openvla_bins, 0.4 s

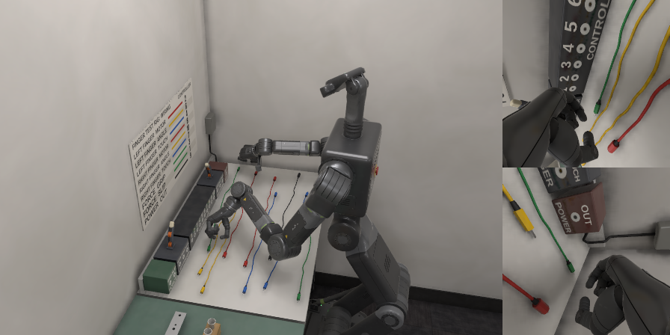R -10 -32 2407, 15 32 93, -97 -12 20, 6, tips 17 32 106, 18 62 107, 6 43 74, -10 40 66, -21 39 60. L -137 294 1898, -2 99 -16, 96 -3 -28, 9, tips 17 -28 106, 18 -61 107, 6 -43 74, -10 -40 66, -21 -39 59. Base. Camera 1296, -1 -85 -53

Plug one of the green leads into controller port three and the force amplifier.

118 136 136 128 128 128 18 128 128 128 128 128 128 128 128 128 128 128 128 128 128 128 115 133 131 132 117 145 18 128 130 130 127 121 131 128 128 131 128 128 129 128 128 129 128 128 128
